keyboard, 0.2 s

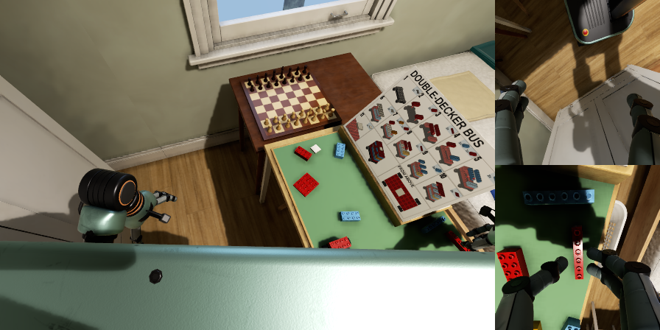R 709 745 115, 0 100 0, 87 0 50, 24, tips 0 -21 145, 12 20 147, -12 20 146. L -253 620 149, 0 100 0, -38 0 -92, 126, tips 0 75 145, 12 -74 147, -12 -74 147. Base. Camera 817, 0 89 46, 100 0 0

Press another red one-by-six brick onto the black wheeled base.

R> d3 f15 s3 x1
